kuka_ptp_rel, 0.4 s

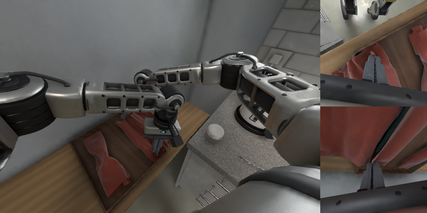R joints 81 28 -98 84 -81 48 -10, 505 -11 37, 9 52 -85, -88 44 17, 2. L joints 89 -14 -106 81 -80 90 -101, 304 -90 37, -13 28 -95, 27 93 24, 2. Torso joints 482. Base. Head -22 45. Camera 115 -31 448, 66 -27 -71, -37 -93 0

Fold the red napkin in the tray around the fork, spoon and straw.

R: PTP_REL {A1 -4.50, A2 1.97, A3 4.40, A4 -2.33, A5 7.05, A6 -0.77, A7 -8.00}
R: GRIP(0.0)
L: PTP_REL {A1 -2.10, A2 -7.29, A3 -2.08, A4 -13.49, A5 3.98, A6 8.94, A7 -5.73}
L: GRIP(0.0)
